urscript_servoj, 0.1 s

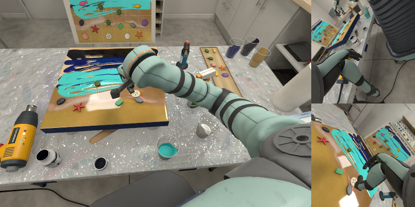R joints 45 32 -34 127 70 -132 100, 460 -101 216, 8 0 -100, 99 10 8, 13, tips 13 21 90, 15 55 90, 6 37 55. L joints -21 68 21 90 139 -99 -53, 271 518 101, -7 -3 -100, -41 91 0, 81, tips 13 16 100, 18 -95 101, 3 -95 102. Torso joints 257. Base. Head -25 50. Camera 117 -31 612, 49 -27 -83, -42 -91 5
servoj([0.7941, 0.5530, -0.5871, 2.2144, 1.2299, -2.3045, 1.7515]) # right
rq_move(213) # right
set_thumb([0.013, 0.021, 0.090]) # right
set_index([0.015, 0.055, 0.090]) # right
set_middle([0.006, 0.037, 0.055]) # right
servoj([-0.3651, 1.1786, 0.3684, 1.5752, 2.4282, -1.7234, -0.9196]) # left
rq_move(0) # left
set_thumb([0.013, 0.016, 0.100]) # left
set_index([0.018, -0.095, 0.101]) # left
set_middle([0.003, -0.095, 0.102]) # left
set_torso([0.257])
set_base([0.000, 0.000, 0.0000])
set_head([-0.4350, 0.8739])

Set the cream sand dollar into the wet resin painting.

servoj([0.7731, 0.6105, -0.5311, 2.2408, 1.2554, -2.2824, 1.7209]) # right
rq_move(223) # right
set_thumb([0.014, 0.023, 0.090]) # right
set_index([0.015, 0.052, 0.091]) # right
set_middle([0.006, 0.036, 0.063]) # right
servoj([-0.3683, 1.1784, 0.3710, 1.5802, 2.4276, -1.7215, -0.9178]) # left
set_thumb([0.013, 0.017, 0.100]) # left
set_base([0.000, 0.000, 0.0001])
set_head([-0.4325, 0.8729])
